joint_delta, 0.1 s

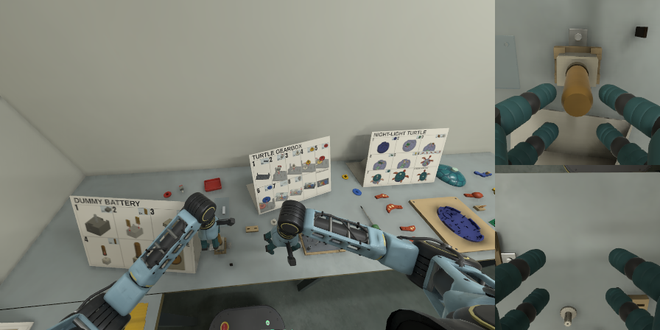R joints 29 44 -65 119 44 -90 -25, 333 -141 109, 0 0 -100, -1 100 0, 48, tips 19 -32 130, 19 32 131, -19 32 131, -19 -32 131. L joints 13 17 -38 106 22 -104 43, 383 106 103, 0 -1 -100, -100 -2 0, 32, tips 18 24 131, 19 -24 131, -19 -24 131, -19 24 131. Torso joints 841. Base. Camera 134 -7 743, 70 -5 -72, -8 -100 0

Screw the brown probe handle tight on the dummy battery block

R500500500500500500500501t500500500i500501500r500499500 L435429560517399472776499i500500500m500500500r500499500 B500500500
